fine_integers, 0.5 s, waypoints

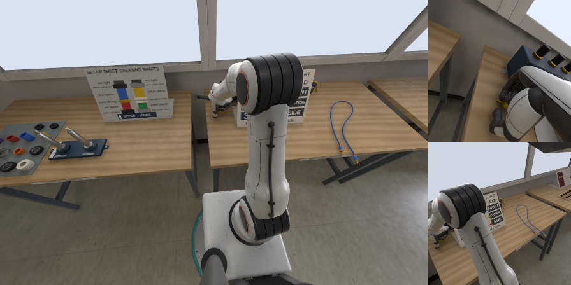R 705 66 839, 3 7 -100, 94 -34 0, 12, tips 25 43 155, 25 91 157, 9 62 105, -14 57 94, -30 56 84. Base. Camera 13 150 1518, 56 -5 -83, -10 -100 0
70470,6620,83897,-25295,-17853,-986,1171,2481,4316,15466,2501,9071,15707,890,6164,10488,-1407,5729,9395,-3032,5615,8378,0,0,0

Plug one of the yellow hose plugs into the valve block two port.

70376,6290,83208,-25302,-17845,-981,1132,2492,4256,15492,2458,9018,15667,881,6159,10507,-1411,5742,9366,-2954,5516,8447,-4,5,0
